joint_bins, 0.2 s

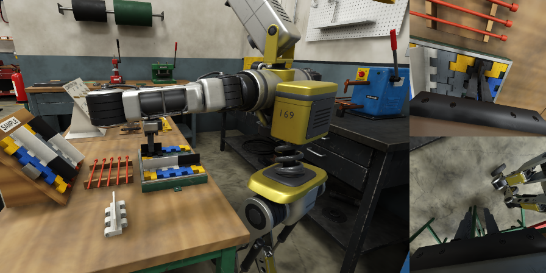R joints 86 64 -73 138 -81 100 9, 291 -215 153, 0 0 -100, -91 41 0, 28. L joints 74 79 -80 125 82 -84 116, 350 315 70, 5 -1 -100, 94 -34 5, 4. Torso joints 409. Base. Camera -410 651 412, 74 -58 -34, -61 -79 2

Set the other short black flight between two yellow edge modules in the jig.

128 128 128 128 128 128 128 64 128 126 128 125 129 126 127 1 128 128 128 128
